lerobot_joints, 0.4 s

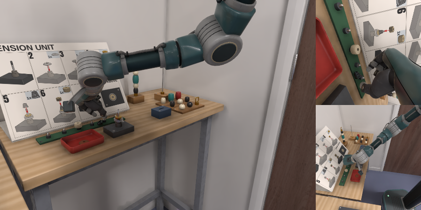R joints 29 24 -56 79 -11 -74 37, 566 -184 895, 0 -59 -81, 100 8 -5, 16, tips 15 25 124, 15 69 126, 6 44 74, -10 40 66, -21 39 60. Torso joints 914. Base. Camera 26 254 1154, 54 -78 -31, -82 -57 2
{"j1.pos": 28.9, "j2.pos": 24.2, "j3.pos": -56.4, "j4.pos": 78.9, "j5.pos": -11.0, "j6.pos": -74.0, "j7.pos": 36.9, "grip.pos": 17, "thumb_x.pos": 14.8, "thumb_y.pos": 25.2, "thumb_z.pos": 124.2, "index_x.pos": 14.9, "index_y.pos": 69.1, "index_z.pos": 125.9, "middle_x.pos": 6.4, "middle_y.pos": 43.9, "middle_z.pos": 74.5, "ring_x.pos": -9.5, "ring_y.pos": 40.4, "ring_z.pos": 66.3, "little_x.pos": -21.4, "little_y.pos": 39.2, "little_z.pos": 59.6, "t1.pos": 914.0, "forward.pos": 0.0, "left.pos": 0.0, "turn_left.pos": 0.0}

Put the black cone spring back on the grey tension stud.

{"j1.pos": 30.0, "j2.pos": 16.5, "j3.pos": -56.7, "j4.pos": 69.0, "j5.pos": -20.8, "j6.pos": -82.5, "j7.pos": 46.1, "grip.pos": 17, "thumb_x.pos": 14.9, "thumb_y.pos": 24.7, "thumb_z.pos": 124.4, "index_x.pos": 14.8, "index_y.pos": 68.7, "index_z.pos": 125.8, "middle_x.pos": 6.3, "middle_y.pos": 44.0, "middle_z.pos": 74.6, "ring_x.pos": -9.5, "ring_y.pos": 40.4, "ring_z.pos": 66.3, "little_x.pos": -21.2, "little_y.pos": 39.3, "little_z.pos": 59.2, "t1.pos": 914.0, "forward.pos": -0.1, "left.pos": 0.0, "turn_left.pos": 0.0}
